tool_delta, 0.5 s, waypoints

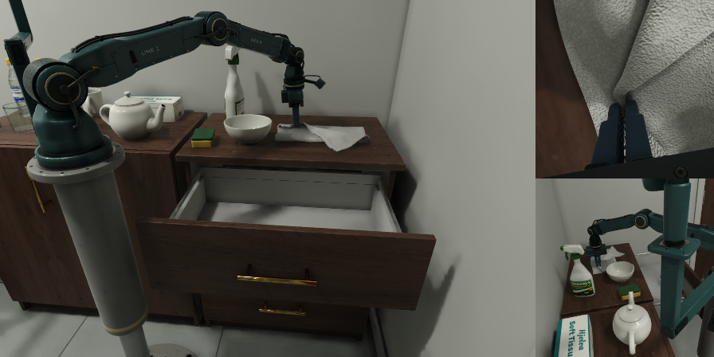R 97 362 1084, 8 100 3, -2 3 -100, 4. Camera 591, 0 47 88, 100 0 0

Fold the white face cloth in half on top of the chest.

R500500500500499500529
